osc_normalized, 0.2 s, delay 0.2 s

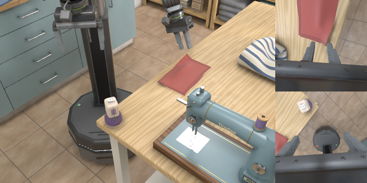R 598 51 278, 0 0 -100, 0 -100 0, 110. L 313 429 69, 30 29 -91, -58 -70 -41, 29. Camera 1345 202 752, -74 1 -67, 5 100 -4

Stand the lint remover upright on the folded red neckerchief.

[-0.001, -0.003, 0.001, 0.000, 0.000, 0.000, -1.00, 0.002, -0.030, 0.091, -0.187, -0.087, 0.333, 0.47]
